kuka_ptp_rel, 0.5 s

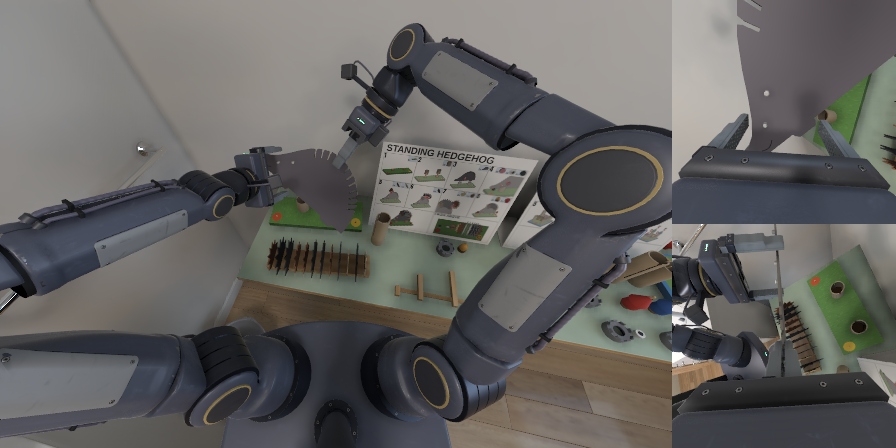R joints -15 26 12 71 11 86 -33, 448 -8 357, -17 54 -82, 82 -38 -42, 2. L joints -47 -3 -35 126 -36 2 -62, 483 142 294, 80 -34 -48, -54 -7 -84, 100. Torso joints 480. Base. Head 0 54. Camera 45 0 683, 58 0 -82, 0 -100 0

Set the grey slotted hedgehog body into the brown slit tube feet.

R: PTP_REL {A1 0.02, A2 0.06, A3 -0.01, A4 -0.06, A5 0.00, A6 0.02, A7 -0.02}
R: GRIP(0.4)
L: PTP_REL {A1 22.38, A2 -8.01, A3 28.65, A4 2.09, A5 -18.04, A6 13.04, A7 26.28}
